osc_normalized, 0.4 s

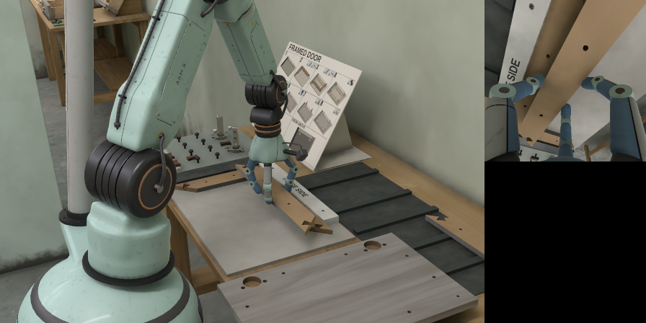R 330 200 50, 0 0 -100, -100 2 0, 59, tips 0 -43 147, 31 18 145, -28 18 146. Base. Camera -208 -932 699, 35 84 -41, 91 -41 -5

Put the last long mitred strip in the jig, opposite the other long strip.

[-0.374, 0.101, -0.009, 0.000, 0.000, 0.000, 0.39, 0.000, 0.000, 0.000, 0.000, 0.000, 0.000, 0.000, 0.000, 0.000, 0.000, 0.000, 0.000]
